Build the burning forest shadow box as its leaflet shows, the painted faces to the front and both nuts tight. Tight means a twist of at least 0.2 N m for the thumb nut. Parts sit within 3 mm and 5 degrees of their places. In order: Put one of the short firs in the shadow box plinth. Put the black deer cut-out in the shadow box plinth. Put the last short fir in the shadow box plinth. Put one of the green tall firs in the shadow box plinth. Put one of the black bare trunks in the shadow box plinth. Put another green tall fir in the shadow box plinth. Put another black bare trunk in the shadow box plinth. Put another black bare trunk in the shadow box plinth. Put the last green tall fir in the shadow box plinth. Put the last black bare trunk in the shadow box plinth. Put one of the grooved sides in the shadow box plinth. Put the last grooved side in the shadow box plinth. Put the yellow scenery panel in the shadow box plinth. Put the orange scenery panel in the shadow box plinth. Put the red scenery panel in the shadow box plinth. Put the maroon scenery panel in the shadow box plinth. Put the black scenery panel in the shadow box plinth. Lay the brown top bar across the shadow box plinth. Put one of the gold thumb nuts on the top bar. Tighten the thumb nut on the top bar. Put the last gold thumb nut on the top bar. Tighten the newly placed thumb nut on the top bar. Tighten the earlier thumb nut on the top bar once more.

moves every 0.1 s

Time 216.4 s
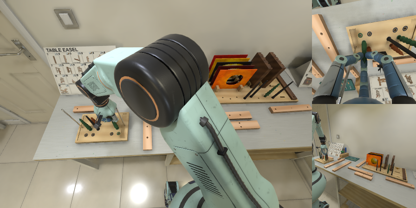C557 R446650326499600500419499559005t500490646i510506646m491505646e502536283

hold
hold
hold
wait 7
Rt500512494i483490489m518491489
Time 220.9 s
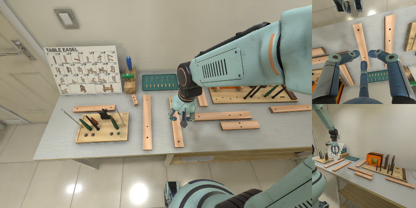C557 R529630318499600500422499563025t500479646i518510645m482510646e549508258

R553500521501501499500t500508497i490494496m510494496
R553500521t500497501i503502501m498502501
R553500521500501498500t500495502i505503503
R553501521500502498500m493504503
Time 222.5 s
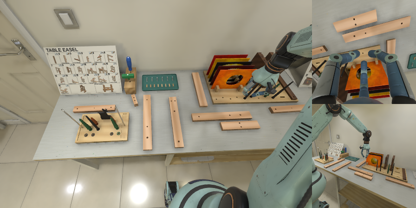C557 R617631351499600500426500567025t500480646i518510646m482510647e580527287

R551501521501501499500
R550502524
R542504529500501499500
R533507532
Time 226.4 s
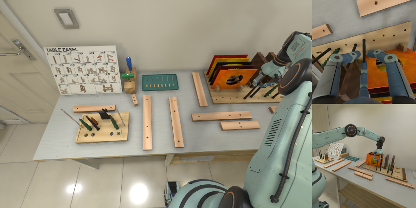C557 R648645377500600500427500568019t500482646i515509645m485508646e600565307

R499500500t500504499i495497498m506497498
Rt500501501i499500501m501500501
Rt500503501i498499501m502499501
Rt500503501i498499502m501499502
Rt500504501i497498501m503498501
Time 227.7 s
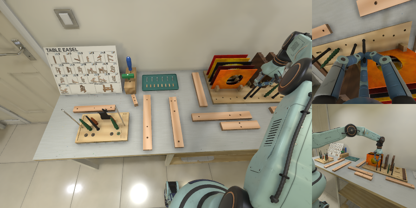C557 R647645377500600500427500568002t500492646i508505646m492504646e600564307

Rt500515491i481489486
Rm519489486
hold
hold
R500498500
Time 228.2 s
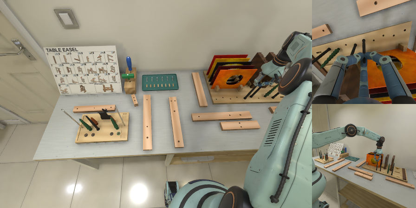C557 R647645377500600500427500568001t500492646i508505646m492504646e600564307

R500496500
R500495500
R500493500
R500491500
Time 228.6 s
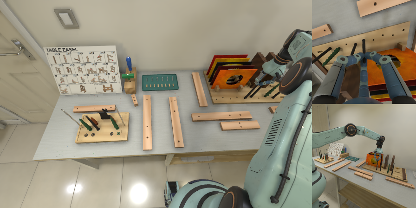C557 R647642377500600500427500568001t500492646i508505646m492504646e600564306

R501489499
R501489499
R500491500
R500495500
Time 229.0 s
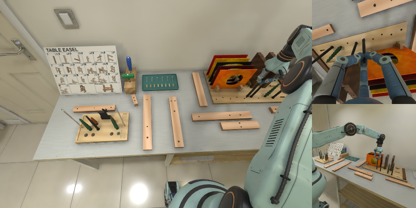C557 R648638377500600500427500568001t500492646i508505646m492504646e599562306

R500497500
hold
hold
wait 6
R498497494
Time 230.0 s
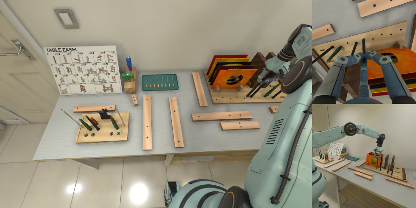C557 R648638377500600500427500568001t500492646i508505646m492504646e599562306

R497494487
R495489480
R490488474
R479490468
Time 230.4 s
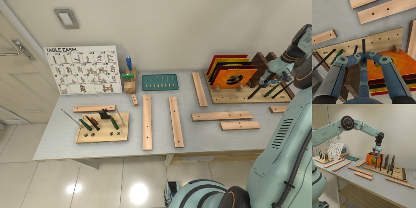C557 R645634369500600500427500568001t500492646i508505646m492504646e596549300

R469494464
R463496463
R461497463
R458499466
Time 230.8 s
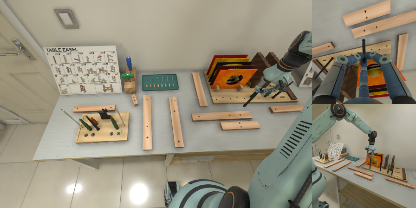C557 R630632353500600501427500568001t500492646i508505646m492504646e585530289

R455500471499499501500
R452500475499498501500
R451500480499497500500
R450500482499497501500
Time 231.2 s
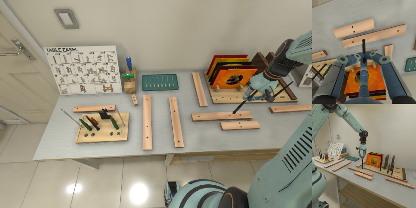C557 R609632342501600501425500566001t500492646i508505646m492504646e574520280

R451499483499497501500
R451497483500497501500
R449497481500497501500
R448498480499497501500
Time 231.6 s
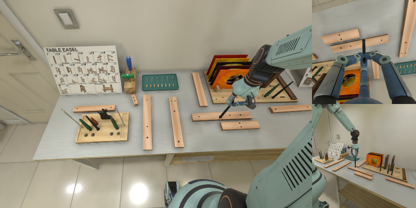C557 R587631334500600501422500563001t500492646i508504646m493504646e564513271

R448500480499497501500
R448500481500497501500
R448500482500497501500
R448499483500497501500
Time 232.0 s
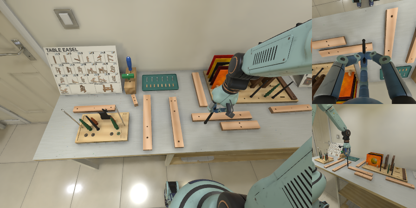C557 R564631326500600501420500559001t500492646i508504646m493504646e556509263

R448499484500497501500
R448499483499497502500
R449499483499497502500
R449500484500497501500
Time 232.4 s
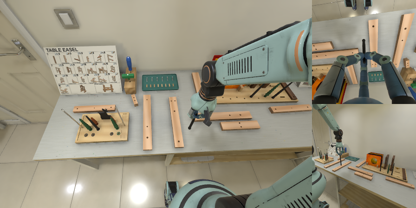C557 R545631319500600500417500556001t500492646i508504646m492504646e551507257

R448501484500496501500
R447500484
R447499484499497502500
R447500484499497502500
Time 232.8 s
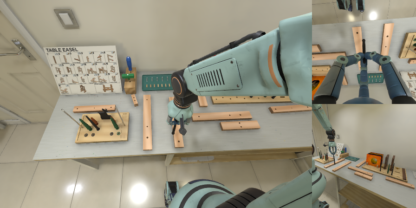C557 R520631311500600501414499552001t500492646i508504646m492504646e547507255

R446501483500497501500
R446500484500497501500
R446499485499497502500
R448500488499498502500
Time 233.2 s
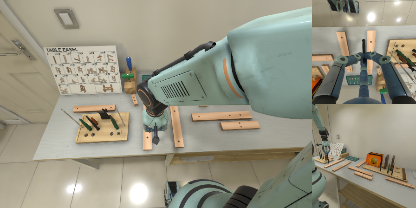C557 R497631304499600501412499548001t500492646i508504646m492504646e540508258

R447502490
R445502494
R443501497
R445500498
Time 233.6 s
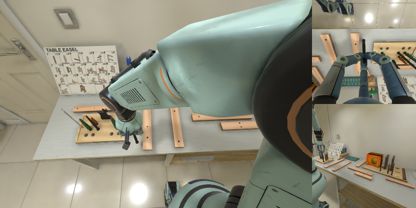C557 R474631301499600500412499547001t500492646i508504646m493504646e528512262

R446500499
R445500499
R443500499
R441501499
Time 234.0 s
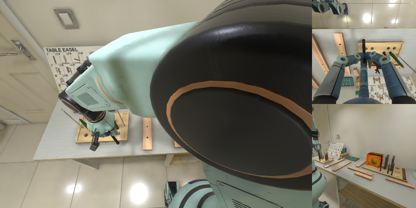C557 R453631301499600500412499547001t500492646i508504646m493504646e513519266

R442502499
R443502498
R444502497
R445502498
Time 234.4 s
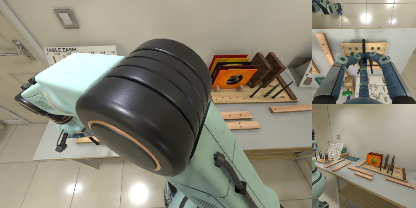C557 R425632300499600500412499547001t500492646i508504646m493504646e497531268

R449502502
R459505513
R470508523
R481510529
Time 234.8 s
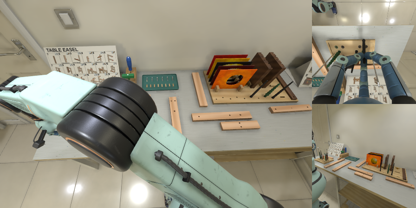C557 R407634305499600500412499547001t500492646i508504646m493504646e484547271

R490510529t500514492i480490486
R495507524
R496504517
R498502509
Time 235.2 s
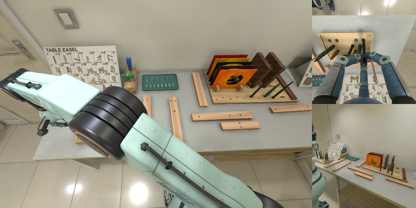C557 R404637314498600500412499547001t500492646i508504646m492504646e480556276

hold
hold
hold
hold
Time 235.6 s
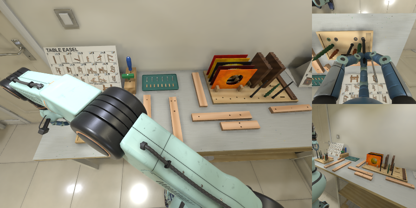C557 R403637316498600500412498547001t500492646i508504646m492504646e480557276

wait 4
R502501499
R504503499
R504503499
R502503500
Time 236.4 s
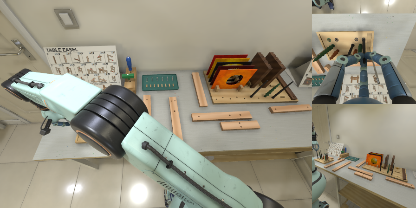C557 R404638315498600500412498547001t500492646i508504646m492504646e481555276

hold
hold
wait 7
R500501500
R500502501
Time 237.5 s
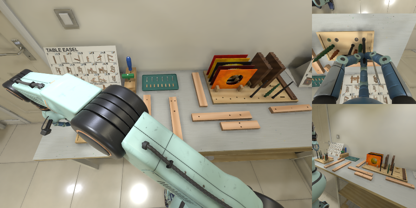C557 R405639316498600500412498547001t500492646i508504646m492504646e481556276

R500503501
R500503501
R501504500
R501504499
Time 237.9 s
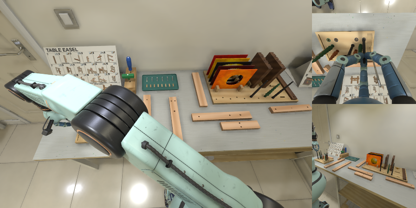C557 R405640316498600500412498547001t500492646i508504646m492504646e481556277

R500503500
R500502500
R500503500
R500503500
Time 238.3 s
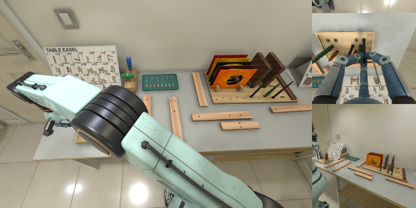C557 R405641316498600500412498547001t500492646i508504646m492504646e481556277

R500503500
R500503500
R500503500
R500504500
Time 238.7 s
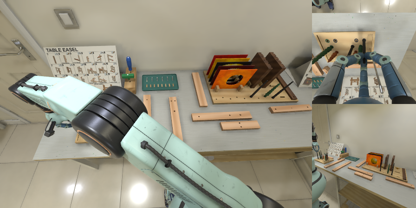C557 R405643316498600500412498547001t500492646i508504646m492504646e481557277

R500503500
R500503499
hold
R500502500
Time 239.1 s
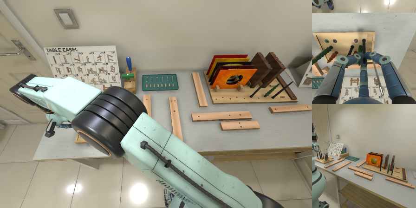C557 R405644316498600500412498547001t500492646i508504646m493504646e480557277

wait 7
R500500500
hold
hold
hold
Rt499513493i481490487m518490488
R500501500t500506497i491495495m509495495
R499501500t500499500i501500500m499500500
R499502500t500498500i502501500m498501500
Rt500496500i503502500m497502500
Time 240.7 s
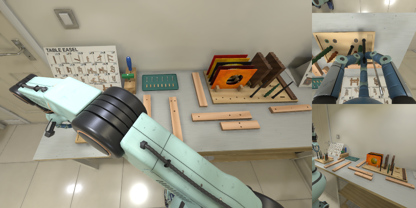C557 R405644316498600500412498547005t500490646i510505646m491504646e480557277

Rt500490500i508505500m491505500
Rt500489500i509506500m491506500
Rt500493500i506504500m494505500
hold
